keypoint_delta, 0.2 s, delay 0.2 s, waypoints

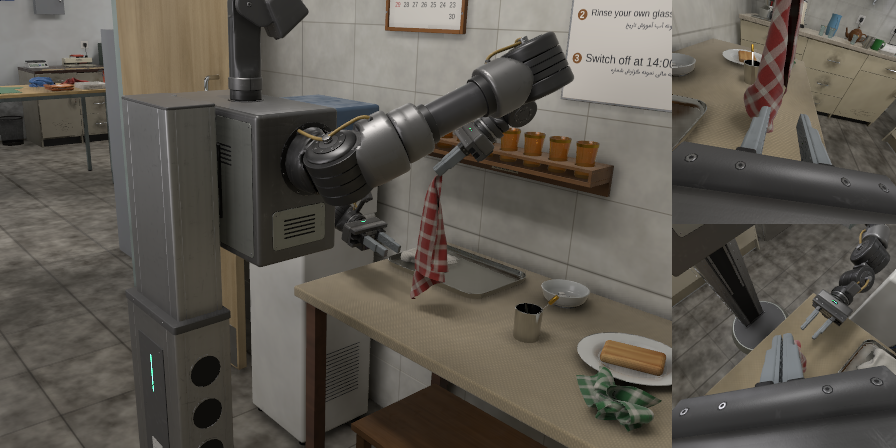R 240 331 1443, -72 70 5, -6 -12 99, 1. L 142 553 1524, 62 21 -76, -77 0 -63, 34. Base. Camera 689, 1 31 95, 100 -2 0

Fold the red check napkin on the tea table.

R499500497500500508501501499 L501499500494502497502502503 B500500501
